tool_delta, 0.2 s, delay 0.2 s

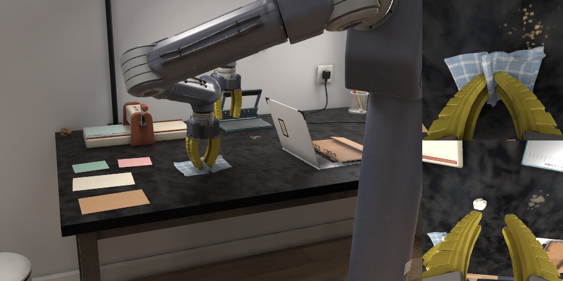R 56 391 1529, 0 100 0, 93 0 38, 45. L -24 490 1283, -1 100 0, 90 0 43, 7. Camera 1256, 0 30 95, 100 0 0

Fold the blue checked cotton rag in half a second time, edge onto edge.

R500500500500500500499 L500500495500500500497
